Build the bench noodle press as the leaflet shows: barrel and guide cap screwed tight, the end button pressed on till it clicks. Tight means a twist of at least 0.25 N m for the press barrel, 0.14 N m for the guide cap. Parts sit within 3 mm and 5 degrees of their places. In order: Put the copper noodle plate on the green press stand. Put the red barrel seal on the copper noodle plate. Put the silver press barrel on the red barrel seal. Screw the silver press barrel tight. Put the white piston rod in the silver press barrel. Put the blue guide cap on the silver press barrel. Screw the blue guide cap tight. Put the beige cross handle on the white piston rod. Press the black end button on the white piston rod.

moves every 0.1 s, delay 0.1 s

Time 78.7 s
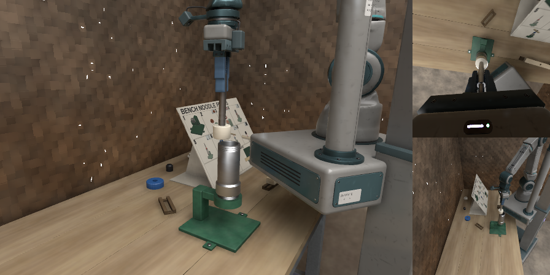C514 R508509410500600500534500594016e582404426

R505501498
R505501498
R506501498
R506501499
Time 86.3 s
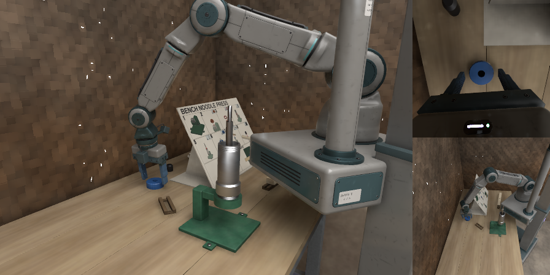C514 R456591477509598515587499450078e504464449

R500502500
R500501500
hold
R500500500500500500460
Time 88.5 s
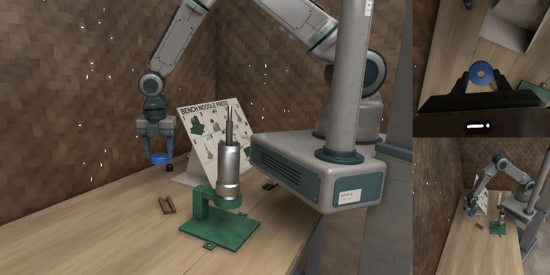C514 R464562460501598517600500491058e517439440

R519457466500481500500
R518457465500481499500
R518457466500481499500
R518457466500481499500
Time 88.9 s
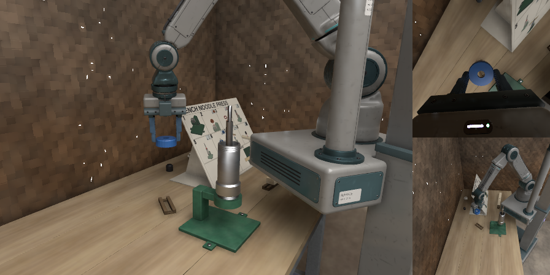C514 R472545446496598517598501518058e532424435

R518458466499481500500
R518458465499481500500
R519458466500481500500
R523461467500480499500
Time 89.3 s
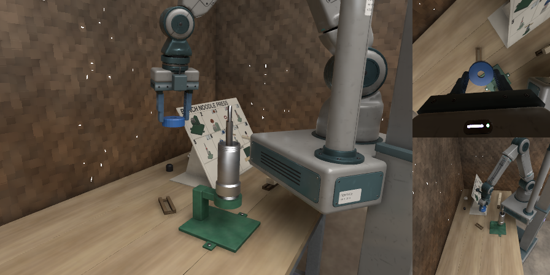C514 R479528432492598515590501543058e548414431

R529465468500480499500
R536471470500480499500
R541476472499480500500
R546481475499481499500
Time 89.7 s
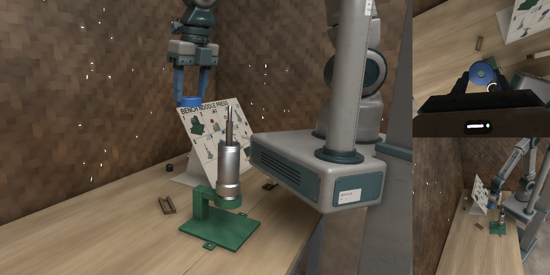C514 R491514419488598513574500567058e567407428

R546485478500482499500
R537493482500484499500
R525500488500488500500
R513505494499492499500
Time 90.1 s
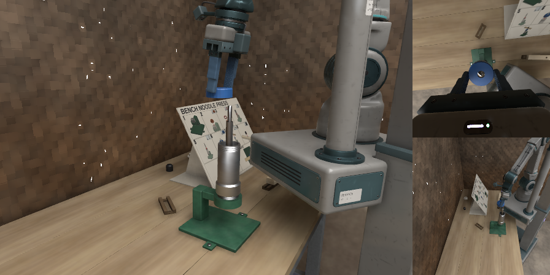C514 R508509411485598510556500583058e587404425

R505506498
R501505499500498500500
R499503500
R500501500
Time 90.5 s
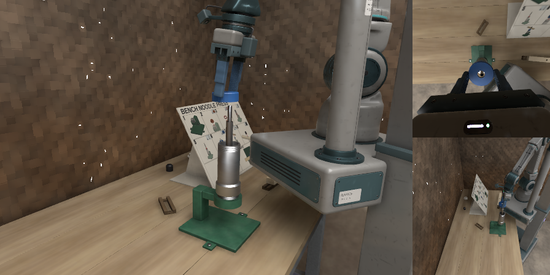C514 R510511410485598509551500586058e589404425

hold
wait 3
R505506498
R508513496
R508519496
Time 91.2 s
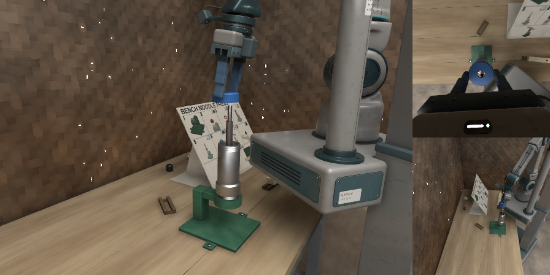C514 R510512410485598509551500586058e589404425

R504521498
R501521500
R500519500
R500514500
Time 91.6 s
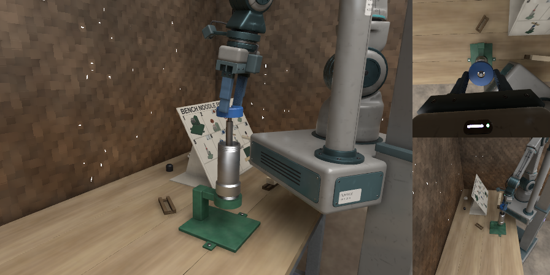C514 R512520409485598509551500586058e584404425

R500509500
R500504500
hold
R500501500
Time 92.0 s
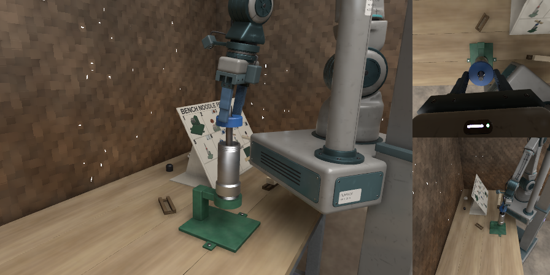C514 R512525409485598509551500586058e580404425

hold
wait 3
R501500500
hold
R502501500
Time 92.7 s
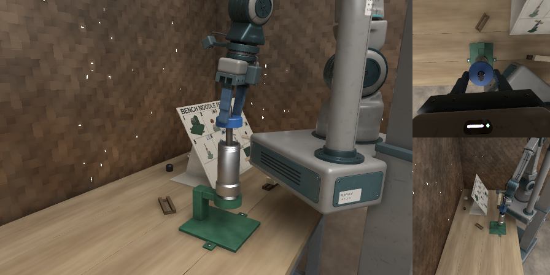C514 R512525409485598509551500586058e579405425

R501503500
R501504500
R500505500
R500505500
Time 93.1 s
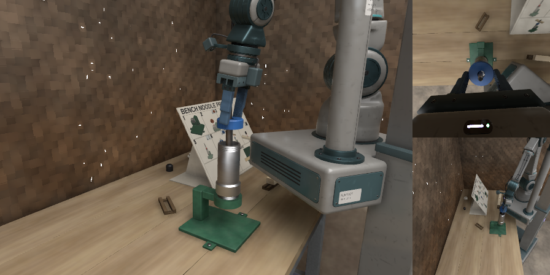C514 R513526409485598509551500586058e579405425

R500505500
R500505500
R500505500
R500505500
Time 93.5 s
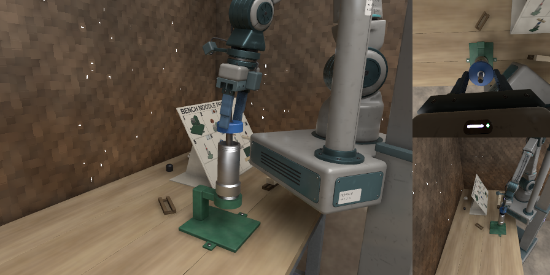C514 R513528408485598509551500586058e576405425

R500506500
R500506500
R500506500
R500506500
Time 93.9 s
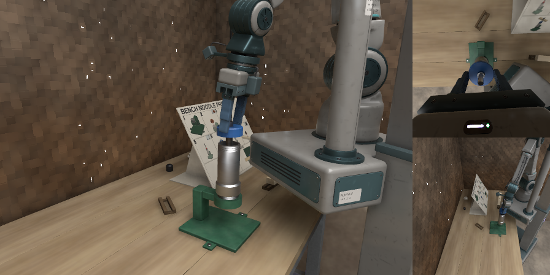C514 R513531408485598509551500586058e574405425

R500506500
R500506500
R500505500
R500505500
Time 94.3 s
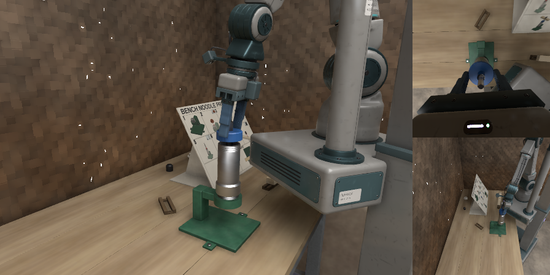C514 R513533408485598509551500586058e571406425

R500504500
R500505500
R500505500
R500505500
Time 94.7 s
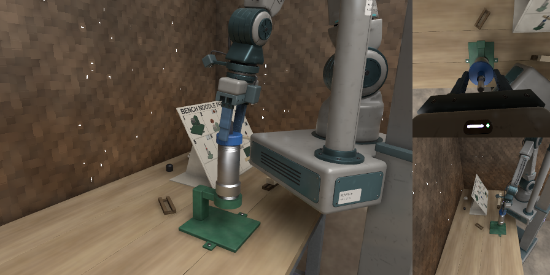C514 R513535408485598509551500586058e569406425

R500504500
R500503500
R500502500
R500502500
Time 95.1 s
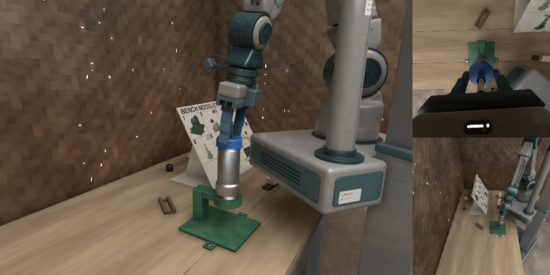C514 R513537408485598509551500586058e567407425

R500502500
hold
hold
R500500500
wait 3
R500500500500500500515
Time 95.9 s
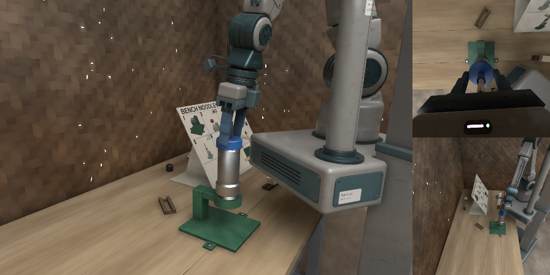C514 R513537408485598509551500586058e566407425

R500500500500500500514
hold
hold
hold
R500500500499500498500
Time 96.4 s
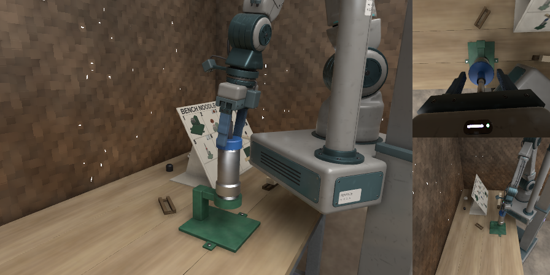C514 R512538408485598509551500586072e566407425

R500501501497500496500
R500501501495500493500
R500500501495500491500
R500499499495500491500
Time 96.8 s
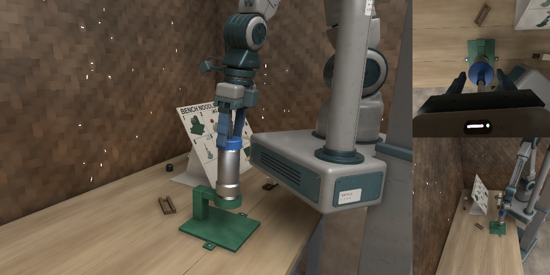C514 R512538409490599505551501586072e565407427

R499499499496498493500
R500500500498481496500
R500500501499459498500
R500500500499445499500
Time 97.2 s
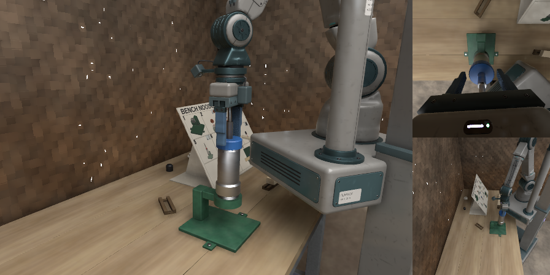C514 R512537408500600500543500590072e561408430

R500500500499441500500
R500500500500440500500
R501500500500440500500
R500500500500440500500
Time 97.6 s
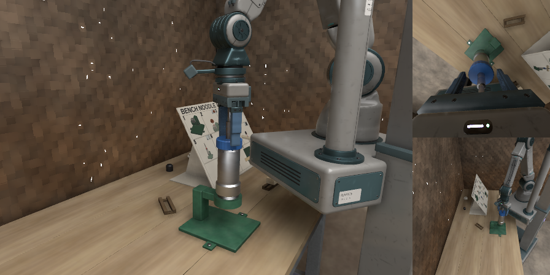C514 R512538408500600499466501594072e560409434

R500500501500440500500
R500500501500441500500
R500500500500441499500
R500500500500440499500
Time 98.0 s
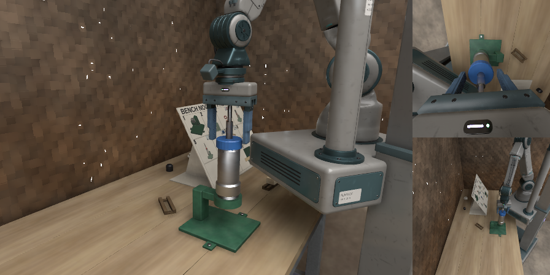C514 R512537409500600500408500538072e558410439

R500500500500440500500
R500500500499441500500
R501500500499441500500e491509527
R500500501500441500500
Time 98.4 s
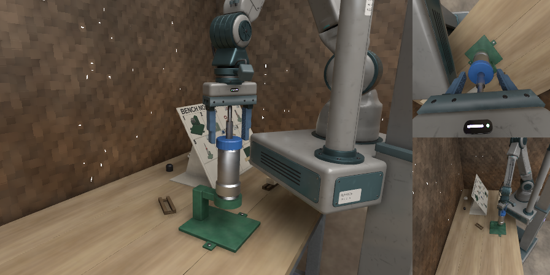C514 R512537408500600500410500457072e556412446

R500500501500441500500
R500500500500440499500
R500500500500440499500
R499500500500441500500
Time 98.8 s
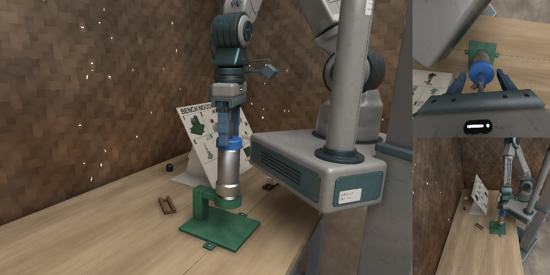C514 R512537408500600500471501404072e551417458

R500500499500443500500
R500500500500459500500
hold
R500500500500496500500
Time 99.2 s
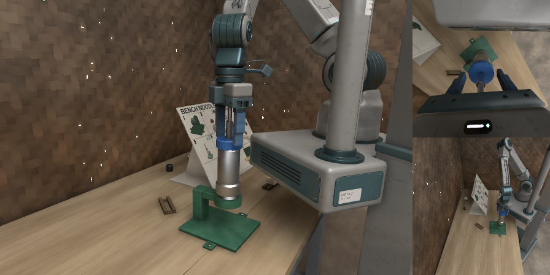C514 R512537409500600501544501410072e546425469

hold
hold
hold
hold
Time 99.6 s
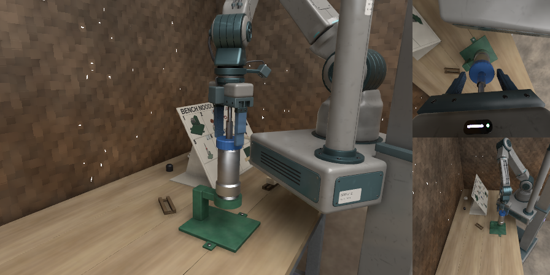C514 R512537408500600501547501412072e546425470

R501500500
R501500500500500500460
R501500499500500500460
R500500500500500500460
R500500500500500500490
R500500500500500500490
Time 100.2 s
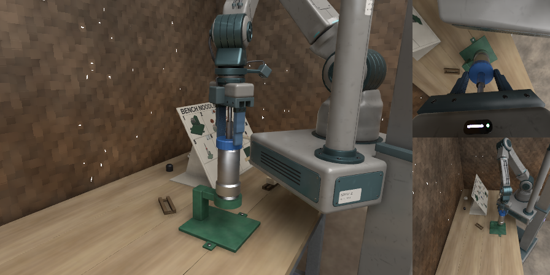C514 R512538408500600500547500412058e546425470

R500500500500500500490
R500500500500504500500
R501500500500523500500
R501500500500545500500
R501500500500557500500
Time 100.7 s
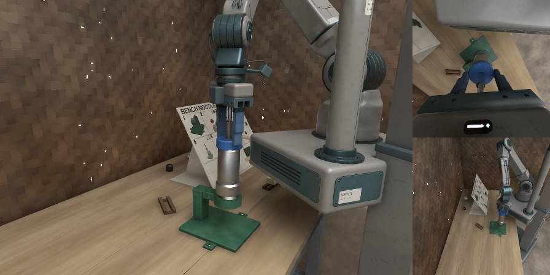C514 R512538408500600500537500407058e547424468

R501500500500559500500
R501500500500559500500
R501500500500560501500
R501500500501560501500
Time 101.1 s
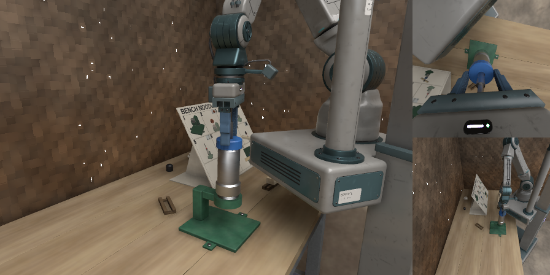C514 R512538408500600500458500409058e552416456

R501500500501559500500
R501500499500559500500
R501500499500559500500
R501500499500559500500
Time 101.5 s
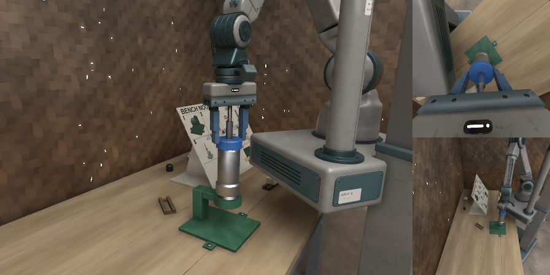C514 R512538409500600500405500470058e556412445

R501500499500559501500
R501500499501559501500
R501500499501559501500
R501500499501559501500
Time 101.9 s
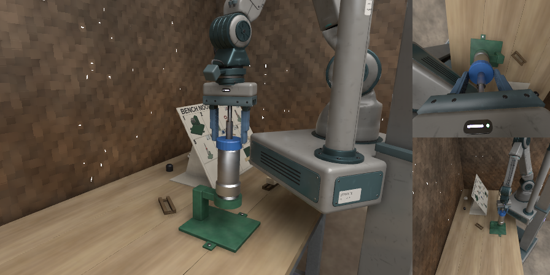C514 R512538409501600500413501550058e558410438

R501500499500560501500
R501500499501559501500
R501500499501559501500
R501499500501559500500
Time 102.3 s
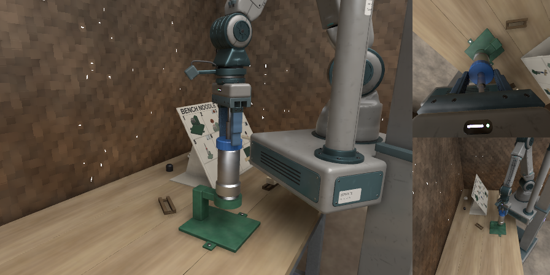C514 R512538408500600499479501598058e560409433

R501499500501559500500
R501499500501559500500
R501499500501559500500
R501499500501560499500
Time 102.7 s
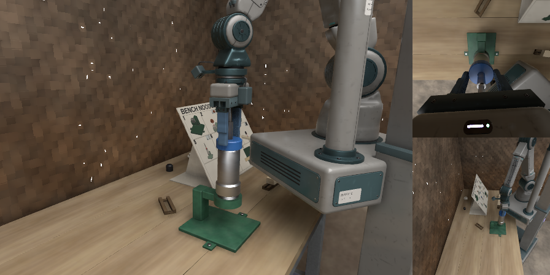C514 R512538408499600499558501582058e561408429

R501499500501560499500
R501499500501559499500
R501499500501555499500
R501499500500536499500
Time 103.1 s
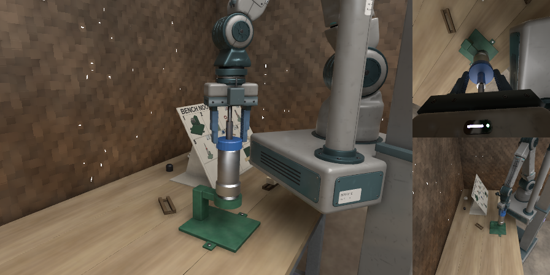C514 R512538408499600500599501512058e562408426

R501499500500515499514
R501499500500503499500
hold
hold
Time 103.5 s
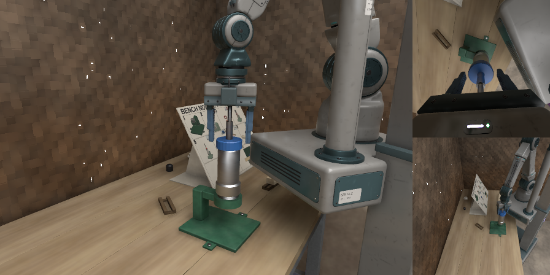C514 R512538408499600500598501480072e562408425

R500500500500496500500
R501500500500477500500
R501500500500457500500
R500500500500445500500
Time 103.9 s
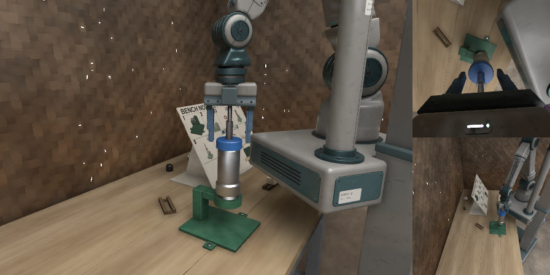C514 R512538408499600500600501491072e562408425

R500500500500442499500
R500500500500442499500
R500500500499442499500
R500500500499442500500
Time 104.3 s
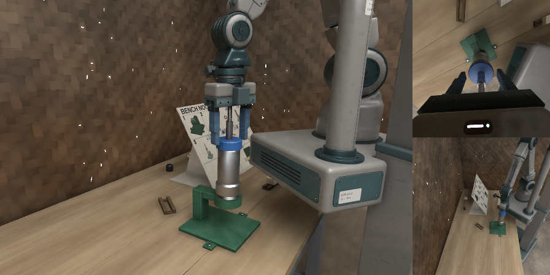C514 R513538408500600500577500564072e561408428

R500500501500443500500
R500500500500443500500
R500500500500442499500
R500500500500442499500
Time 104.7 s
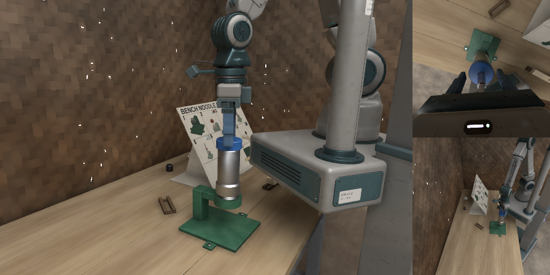C514 R512538408500600500507500600072e560409431

R500500500499442500500
R501500500499443500500
R501500501500443500500
R500500500500442500500
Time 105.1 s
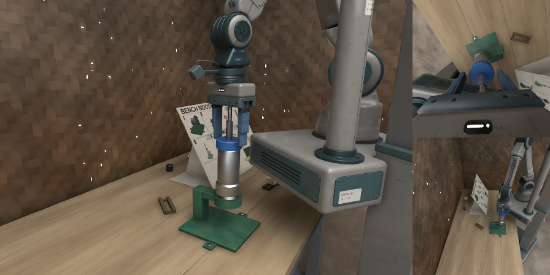C514 R512538408500600499433501574072e559409436

R500500500500442500500
R500500501500442500500
R500500501500443499500
R500500500500443499500
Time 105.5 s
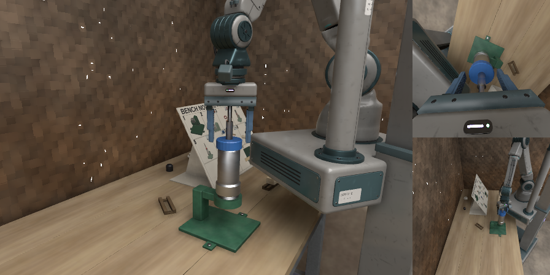C514 R513538408500600500400500502072e557411441

R500500500500443500500
R500500500500442500500
R500500500500442500500
R499500500499442499500
